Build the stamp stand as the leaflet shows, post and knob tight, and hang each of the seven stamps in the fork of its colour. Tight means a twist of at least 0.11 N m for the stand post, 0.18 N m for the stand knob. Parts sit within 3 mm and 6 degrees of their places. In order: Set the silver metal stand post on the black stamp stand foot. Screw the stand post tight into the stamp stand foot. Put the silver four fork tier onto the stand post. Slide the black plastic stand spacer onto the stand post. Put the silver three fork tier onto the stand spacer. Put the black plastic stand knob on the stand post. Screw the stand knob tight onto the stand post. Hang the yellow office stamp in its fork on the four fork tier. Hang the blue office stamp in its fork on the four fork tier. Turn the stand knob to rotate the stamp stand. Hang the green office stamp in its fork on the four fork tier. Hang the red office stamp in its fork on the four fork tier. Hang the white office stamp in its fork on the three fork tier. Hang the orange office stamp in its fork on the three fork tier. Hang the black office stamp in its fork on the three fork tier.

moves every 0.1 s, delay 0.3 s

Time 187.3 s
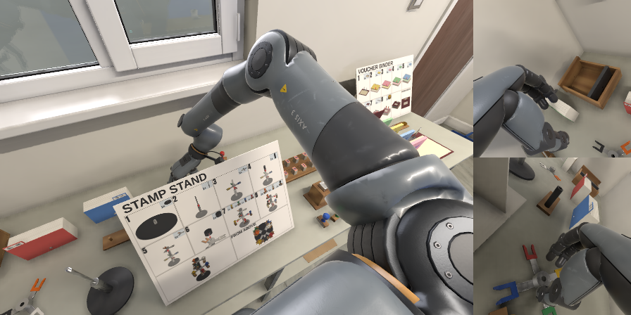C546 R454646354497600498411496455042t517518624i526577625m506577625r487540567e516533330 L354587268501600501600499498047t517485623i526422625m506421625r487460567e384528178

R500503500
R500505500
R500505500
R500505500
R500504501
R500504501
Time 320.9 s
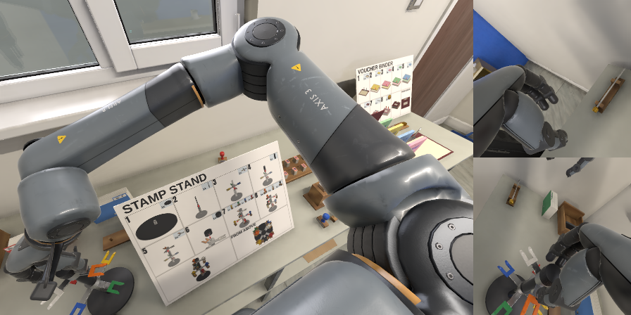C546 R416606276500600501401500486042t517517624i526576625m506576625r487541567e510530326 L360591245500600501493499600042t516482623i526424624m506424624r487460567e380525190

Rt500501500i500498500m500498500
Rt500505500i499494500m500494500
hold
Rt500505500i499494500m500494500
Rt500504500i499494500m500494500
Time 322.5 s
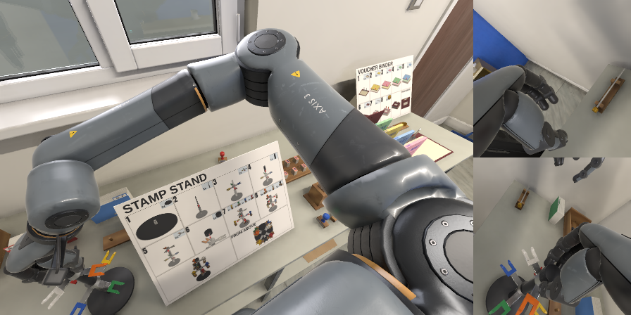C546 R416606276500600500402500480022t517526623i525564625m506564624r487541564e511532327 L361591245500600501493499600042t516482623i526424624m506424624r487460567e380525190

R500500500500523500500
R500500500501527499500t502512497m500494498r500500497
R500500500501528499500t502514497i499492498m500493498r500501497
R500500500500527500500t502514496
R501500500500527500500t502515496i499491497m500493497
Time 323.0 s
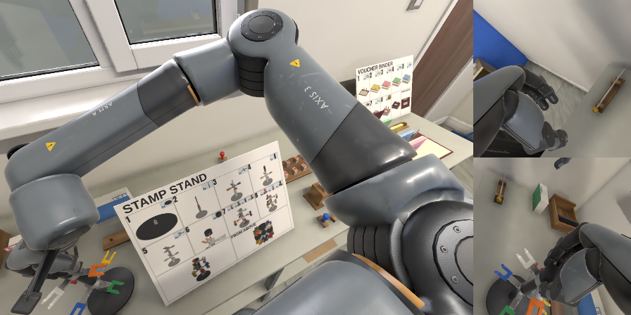C546 R415606276500600499400500509022t516526623i525564625m506564624r487541560e508526324 L361591245500600501493499600042t516482623i526424624m506424624r487460567e380525190

R501500500500528500500r500501499
R500500500501528500500
R500500499501527500500
R501500499500527500500
R501500500500528500500
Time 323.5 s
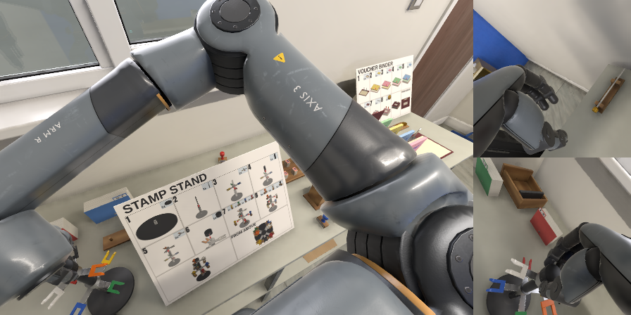C546 R415606277500600499418500558021t516526623i525564625m506564624r487542557e499521316 L361591245500600501493499600042t516482623i526424624m506424624r487460567e380525190

R500500500500528499500
R500500499500527499500
R500500499500527500500
R500500499500527500500
R500500499500527500500
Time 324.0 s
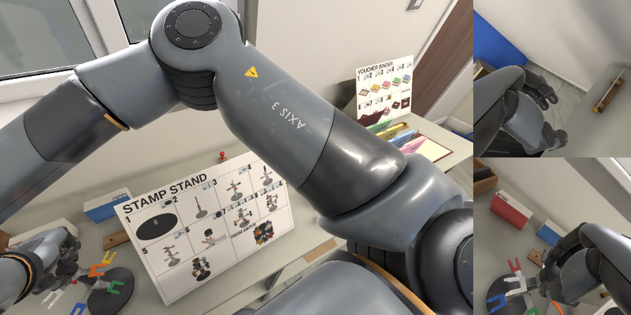C546 R415606277500600500459500591021t516527623i525564625m506564624r486542557e489521307 L361591245500600501493499600042t516482623i526424624m506424624r487460567e380525190

R500500499500527500500
R500500499500527500500t503514496e488516490
R500500499500527500500e489524494
R500500500500528500500e490528496
R500500500500524500500e492525496
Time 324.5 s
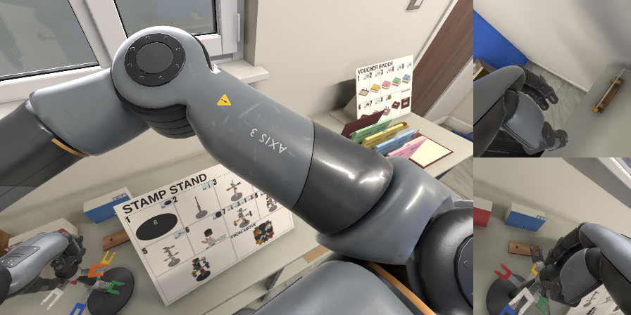C546 R415606277500600500510500600021t516527623i525564625m506564624r486542557e481526299 L361591245500600501493499600042t516482623i526424624m506424624r487460567e380525190

R500500499500518500500e495521497
R500500499500511500500
hold
hold
Rt502513497m500493498
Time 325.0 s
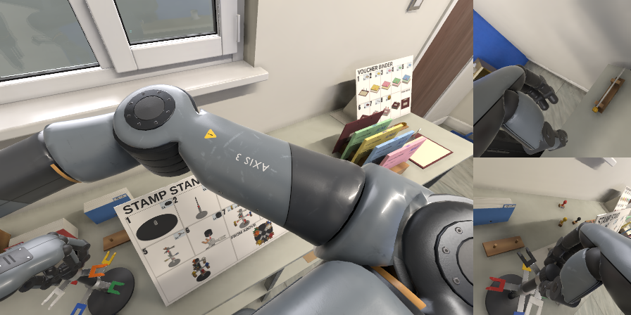C546 R415606277500600500551499586021t517527623i525565625m506564624r486542557e477539297 L361591245500600501493499600042t516482623i526424624m506424624r487460567e380525190

Rt501506499i500495499m500497499
Rt500499500i500501500m500501500
hold
Rt500498500i500501500m500501500
Rt500498500i500501500m500502500
Rt500497500i500503500m500503500
Rt500492500i501510499m500510499r500499504
Rt500494500i501510499m500510499r500499505
Ri501506500m500506500r500499505
Ri500501500r500499506
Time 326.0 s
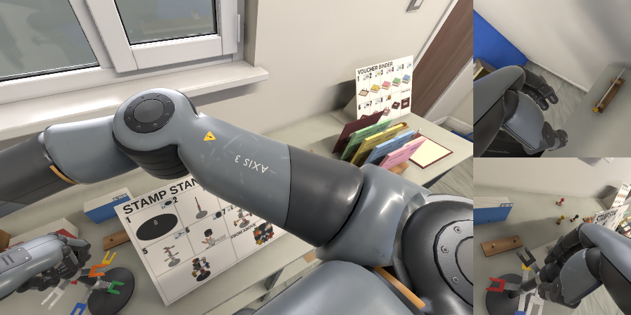C546 R415606277500600500552500585028t517524623i525568625m506568625r486542557e476540296 L361591245500600501493499600042t516482623i526424624m506424624r487460567e380525190

R500499501r500499505
R501498501499500500500i500499500
R501498501499494500500r500500502e503490502
R500499500500485500500e504482502
R500499499500474501500e507475505
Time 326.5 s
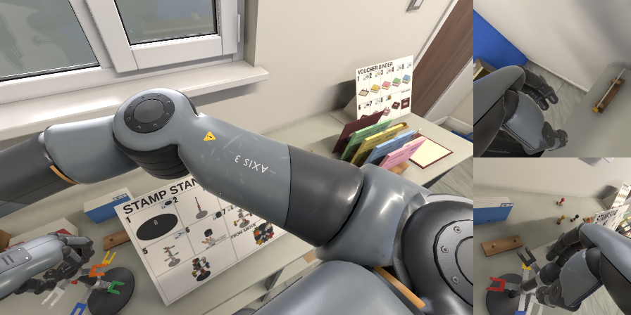C546 R415606277500600500552500585042t517518623i526577624m506576625r487540565e476540296 L361591245500600501493499600042t516482623i526424624m506424624r487460567e380525190

R501499499500464501500
R501500500500459500500
R500499501500457500500
R500499500500457500500
R501500499500457500500
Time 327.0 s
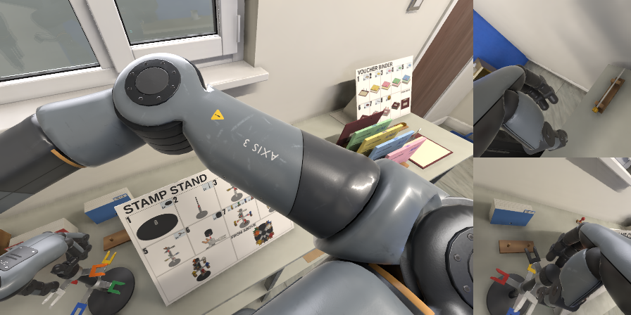C546 R415606277500600500517500599042t517518623i526576625m506576625r487540567e480531300 L361591245500600501493499600042t516482623i526424624m506424624r487460567e380525190

R501500500499457501500
R501500500499457501500
R501500500500457500500
R501500501500457500500
R500500501499458500500
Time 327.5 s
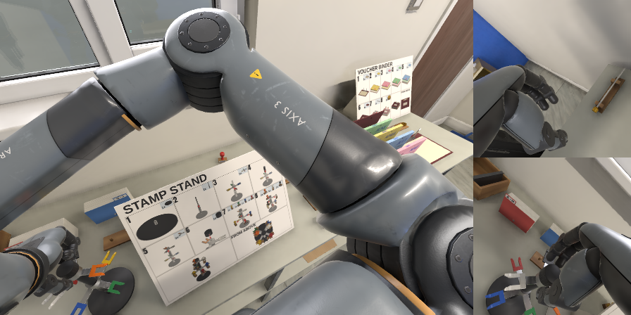C546 R415606277500600500439500579042t517518623i526576625m506576625r487540567e493524312 L361591245500600501493499600042t516482623i526424624m506424624r487460567e380525190

R501500501499458500500
R500500502499463501500e520514515
R499500502499472501500
R499499501499483500500
R499500501499493500500
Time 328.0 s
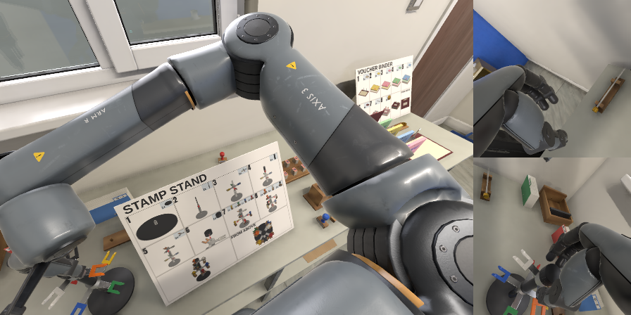C546 R416606276501600500400500508042t517518623i526576625m506576625r487540567e508528325 L361591245500600501493499600042t516482623i526424624m506424624r487460567e380525190

hold
R500500500
hold
Rt500504500i500495500m500495500
hold
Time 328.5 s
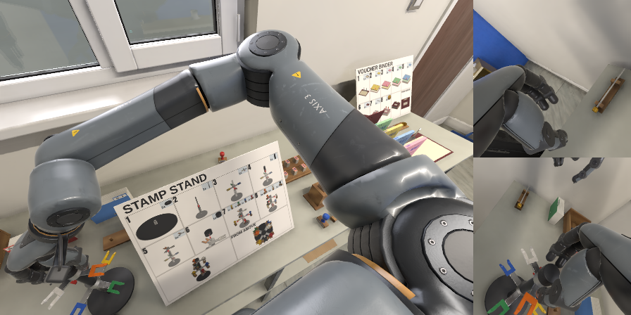C546 R416606277499600499402499479042t517518623i526576625m506576625r487540567e511533328 L361591245500600501493499600042t516482623i526424624m506424624r487460567e380525190

Rt500504500m500495500
Rt500503500i500495500m500495500
Rt500503500m500495500
Rt500503500i500495500m500495500
Rt500503500i500495500m500495500
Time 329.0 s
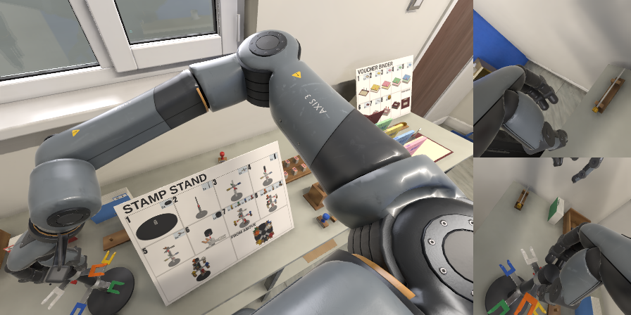C546 R416606277499600499402499480033t517522623i526571625m506571625r487540567e511533328 L361591245500600501493499600042t516482623i526424624m506424624r487460567e380525190

Rt500503500i500495500m500495500
Rt500503500i500501500m500495500
Rt500501500i500499500m500499500
Rt500507499i500496499m500497499r500500499
Rt501512497i499493498m500495497r500500497
Rt501510497
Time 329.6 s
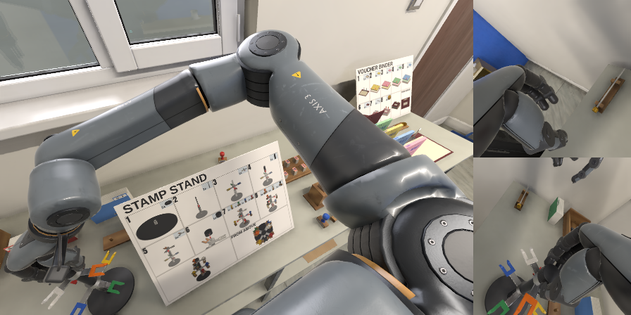C546 R416605277499600499402499480024t517525624i525566625m506563625r487540567e511533328 L361591245500600501493499600042t516482623i526424624m506424624r487460567e380525190

Rt501511498i499493499m500494498r500500497
R500500500500504500500i499493499m500494498r500500497
R500500500500510500500t501511498r500500497
R501501500500516499500t501512497r500500497
R501501499500523499500t502512497r500500497
R500501499500527500500i499493498m500494498
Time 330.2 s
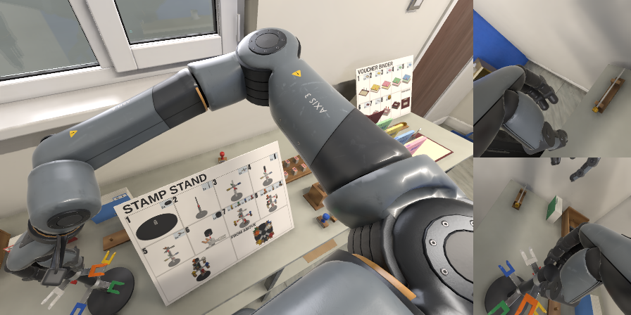C546 R415605277499600499401499484021t517526623i525565625m506563625r487541562e511532327 L361591245500600501493499600042t516482623i526424624m506424624r487460567e380525190

R500501499500527500500t502514496i499492497m500493497r500501497
R501501499500527499500t503516496i499491497m500492497
R500501499501528499500
R500500499501528499500t503515496r500501499
R500500499500528500500
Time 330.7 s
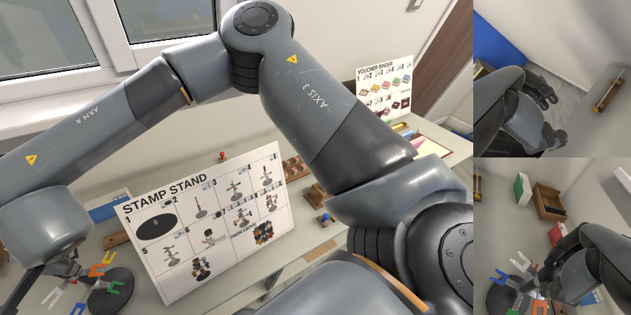C546 R415606277500600498404500529021t516527623i525565625m506563624r487541558e505523322 L360591245500600501493499600042t516482623i526424624m506424624r487460567e380525190

R500501499500527500500
R500501499500527499500
R500500499500528499500
R500500499501528499500
R500500499500528499500
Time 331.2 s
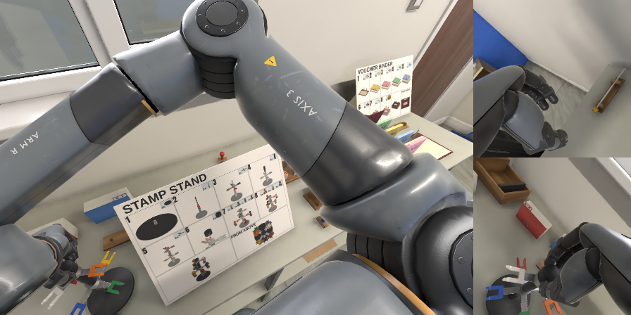C546 R415606277499600499432500573020t516527623i525565625m506562624r486542556e495521313 L360591245500600501493499600042t516482623i526424624m506424624r487460567e380525190

R500501499500528499500
R500501499500528499500
R499500499500527500500
R499500499500527500500
R499501499499527499500
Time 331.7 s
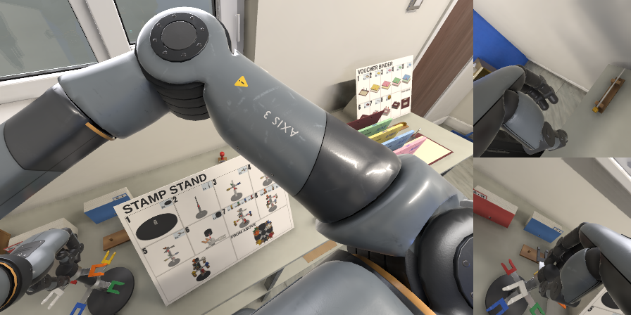C546 R415606277500600500474500596020t516526623i525565625m506562624r486542556e486523304 L360591245500600501493499600042t516482623i526424624m506424624r487460567e380525190

R499501500499528499500e489519491
R499500500500528500500e490528496
R499500499500524500500e492527497
R499501500499518500500e494520497
R500500499499511500500
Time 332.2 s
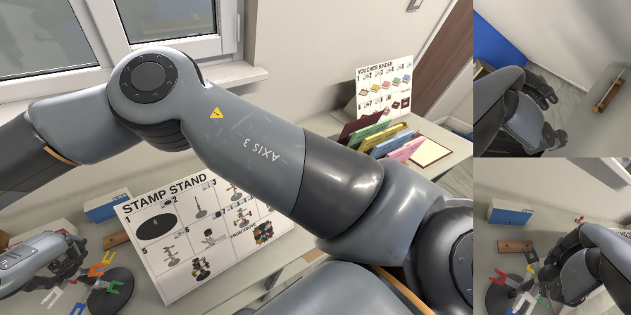C546 R415606277500600500531500595020t516527623i525565625m506562624r486542556e479530298 L360591245500600501493499600042t516482623i526424624m506424624r487460567e380525190

R500500499
hold
hold
R499500500t503511497i499494498m500495498
Rt501503500i500498500m500498500
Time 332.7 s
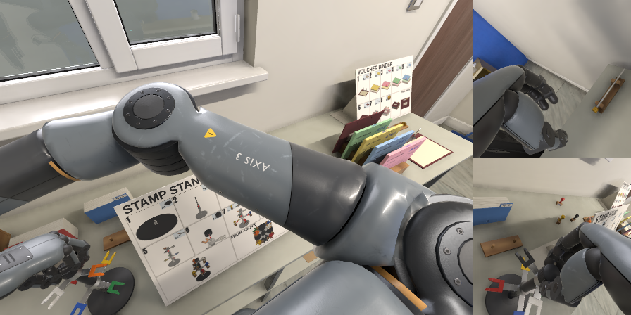C546 R416606277500600500552500585021t516526623i525565625m506563625r486542556e476539297 L360591245500600501493499600042t516482623i526424624m506424624r487460567e380525190

Rt500499500i500501500m500501500
Rt500499500i500501500m500501500
Rt500499500i500502500m500502500
Rt500498500i500502500m500502500
Rt500494500i501507500m500509500r500499502
Rt501492500i501509500m500513499r500499505
Rt501495500r500500506
Rm500504500r500499506
Rr500499505
Rr500499504
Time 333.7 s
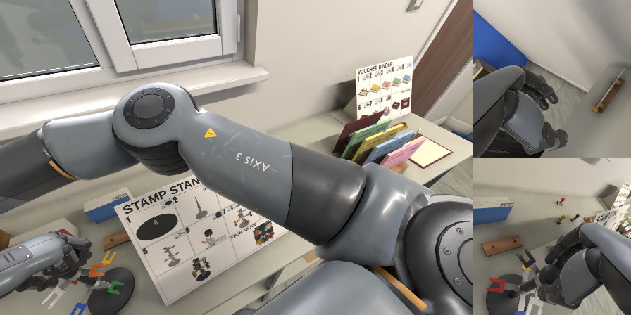C546 R415606277500600499552501585036t516520624i526572625m506572625r487541558e477539297 L361591245500600501493499600042t516482623i526424624m506424624r487460567e380525190

hold
R499500500e499506500
R499500500501498499500
R499500500501490500500e502492501
R500500500500480500500e505476502
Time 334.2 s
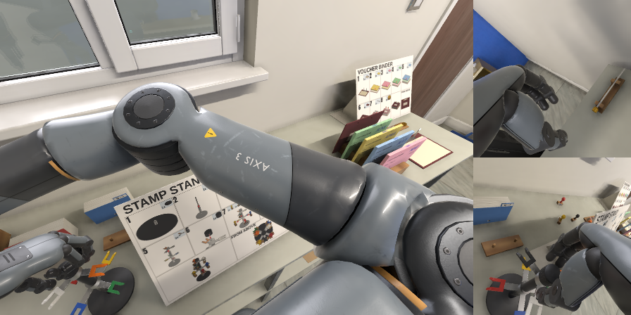C546 R415606277500600499552501585042t517518623i526576625m506576625r487540566e477539297 L361591245500600501493499600042t516482623i526424624m506424624r487460567e380525190

R501500500500469500500e510467505
R501499500500461500500
R501499500499457500500
R500499500499457500500
R500499500500457501500
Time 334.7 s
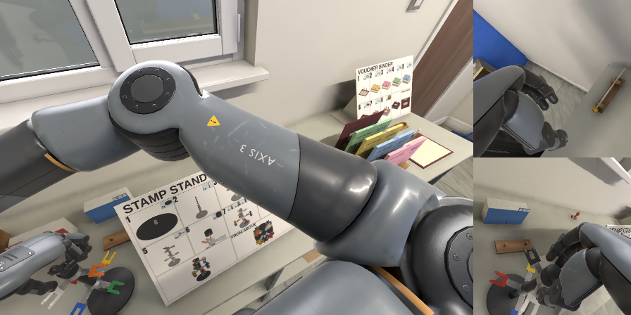C546 R415606277500600500525500597042t517518623i526576625m506576625r487540566e479531298 L361591245500600501493499600042t516482623i526424624m506424624r487460567e380525190

R501500500500457501500
R501500500499457500500
R501500500499457500500
R501500500499458500500
R500500501499458500500
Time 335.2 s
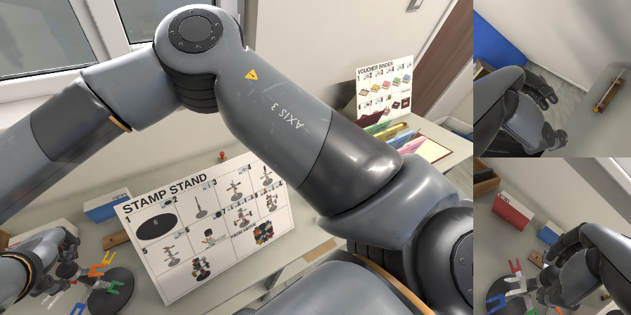C546 R415606277500600500445500584042t517518623i526576625m506576625r487540566e491523310 L361591245500600501493499600042t516482623i526424624m506424624r487460567e380525190

R500500501499459501500
R501500501499461501500
R500500501499468500500
R499500502499476500500
R499500501499487501500
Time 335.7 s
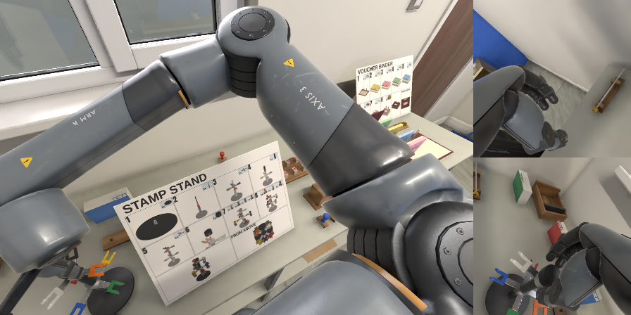C546 R415606276500600500402500518042t517518623i526576625m506576625r487540566e506526323 L361591245500600501493499600042t516482623i526424624m506424624r487460567e380525190

hold
R500500500500499500500
hold
hold
Rt500502500i500497500m500497500
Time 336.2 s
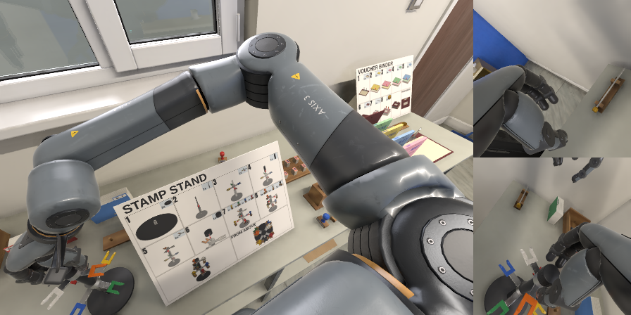C546 R415606276499600499402499480042t517518623i526576625m506576625r487540566e511533328 L361591245500600501493499600042t516482623i526424624m506424624r487460567e380525189

Rt500505500i499494500m500495500
Rm500495500
Rt500504500i499494500m500495500
Rt500504500i499494500m500495500
Rt500504500i499494500m500495500
Rt500504500i499494500m500494500
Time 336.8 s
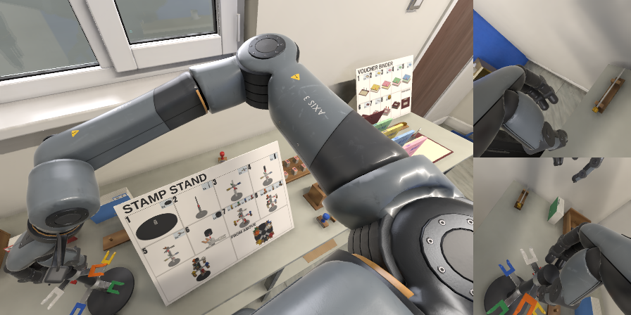C546 R415606277500600500402499480034t517521624i526571625m506572625r487540566e511534328 L361591245500600501493499600042t516482623i526424624m506424624r487460567e380525190

Rt500499500i499494500m500494500
Ri500499500m500494500
Ri500499499m500494500
R501500500500501500500t500502500i500496499m500499500
R501500500500506499500t501509498i499493498m500498498r500500499
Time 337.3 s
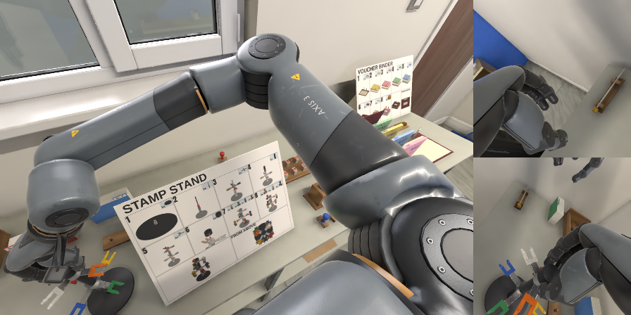C546 R415606277500600500402499480024t517524624i525564626m506564625r487540566e511534328 L361591245500600501493499600042t516482623i526424624m506424624r487460567e380525190

R501501500500511499500t501514497i499491498m500496497r500500497
R501501500500518500500t502518496i499489497m500492496
R500500499500525500500t502516496r500500497
R500500499500527500500i499489497r500500497
R500500499501527500500
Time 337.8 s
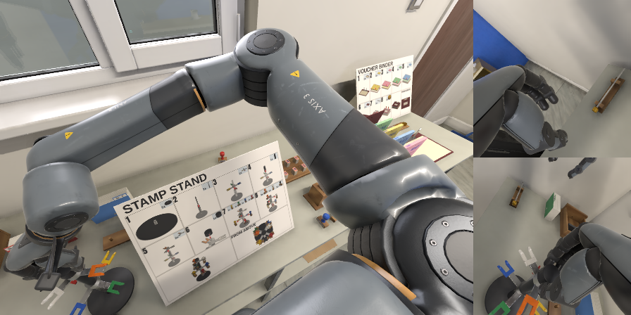C546 R415606277500600499401500488021t516525623i525563625m506562625r487541565e510531327 L361591245500600501493499600042t516482623i526424624m506424624r487460567e380525190

R500500499501528499500t503516496r500500497e481487483
R500500499500528499500
R500500499500528500500r500501497
R500500499501527500500
R500500499501527499500
